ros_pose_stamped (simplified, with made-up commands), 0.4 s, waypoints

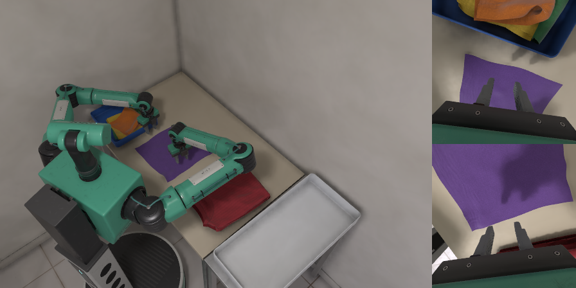R 485 -59 94, 0 1 -100, 89 -46 0, 41. L 556 191 93, -1 0 -100, 99 -16 -1, 39. Base. Camera -304 -755 1543, 52 33 -79, 53 -85 0
right_pose: {position: {x: 0.4847, y: -0.0595, z: 0.0938}, orientation: {x: -0.853, y: -0.522, z: -0.001, w: 0.003}}
right_gripper: {position: 0.0405}
left_pose: {position: {x: 0.5557, y: 0.1911, z: 0.0932}, orientation: {x: -0.762, y: -0.648, z: 0.006, w: 0.002}}
left_gripper: {position: 0.0390}
base: {forward: 0.0000, left: 0.0000, turn_left: 0.000}

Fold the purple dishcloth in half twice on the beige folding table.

right_pose: {position: {x: 0.5593, y: -0.0885, z: 0.0891}, orientation: {x: -0.887, y: -0.462, z: -0.001, w: 0.001}}
right_gripper: {position: 0.0435}
left_pose: {position: {x: 0.6321, y: 0.1666, z: 0.0878}, orientation: {x: -0.717, y: -0.697, z: 0.000, w: 0.001}}
left_gripper: {position: 0.0420}
base: {forward: 0.0000, left: 0.0001, turn_left: 0.000}
